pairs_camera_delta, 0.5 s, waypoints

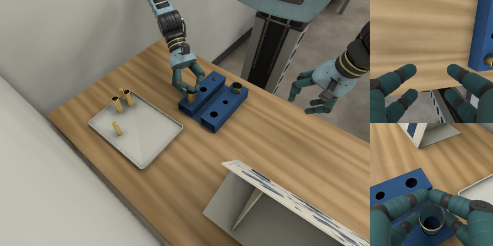R 24 -108 665, 33 94 10, -92 34 -19, 0, tips 18 -9 126, 19 4 125, -19 22 131, -19 -22 131. L 326 -63 557, -17 41 90, -75 -64 15, 36, tips 19 27 132, 19 -26 131, -19 -26 131, -19 26 132. Base. Camera 594, -3 -56 -83

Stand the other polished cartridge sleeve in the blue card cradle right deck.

R: position x=+0 y=+7 z=+12 thumb thumb_x=+0 thumb_y=+2 thumb_z=-1 index index_x=+0 index_y=-2 index_z=-1 middle middle_x=+0 middle_y=-23 middle_z=-9 ring ring_x=+0 ring_y=+22 ring_z=-9 | L: position x=+0 y=+0 z=+0 grip=-1 index index_x=+0 index_y=+0 index_z=+0 middle middle_x=+0 middle_y=+0 middle_z=-1 ring ring_x=+0 ring_y=+0 ring_z=+0 | base forward=+0 left=+0 turn_left=+0.0
